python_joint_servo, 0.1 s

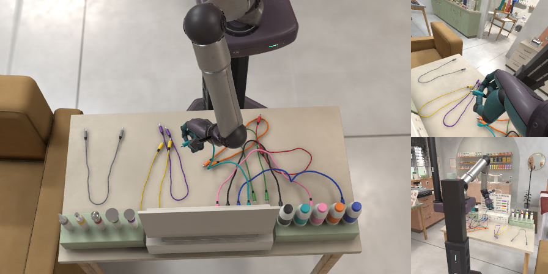R joints 34 54 21 107 121 -68 21, 361 -233 1037, 8 -36 -93, -96 -27 2, 1, tips 17 35 105, 19 57 107, 6 45 63, -11 43 56, -22 42 51. Torso joints 914. Base. Camera 1097 -319 2581, -44 8 -90, 22 98 -1
arm.servo_j([0.586, 0.942, 0.363, 1.864, 2.119, -1.185, 0.366])
arm.gripper.move(0.001)
arm.move_thumb(0.017, 0.035, 0.105)
arm.move_index(0.019, 0.057, 0.107)
arm.move_middle(0.006, 0.045, 0.063)
arm.move_ring(-0.011, 0.043, 0.056)
arm.move_little(-0.022, 0.042, 0.051)
torso.move(0.914)
base.move(0.000, 0.000, 0.000)

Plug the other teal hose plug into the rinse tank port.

arm.servo_j([0.473, 0.823, 0.463, 1.969, 2.163, -1.251, 0.383])
arm.gripper.move(0.000)
arm.move_thumb(0.020, 0.054, 0.094)
arm.move_index(0.023, 0.038, 0.094)
arm.move_middle(0.006, 0.045, 0.062)
arm.move_ring(-0.011, 0.043, 0.055)
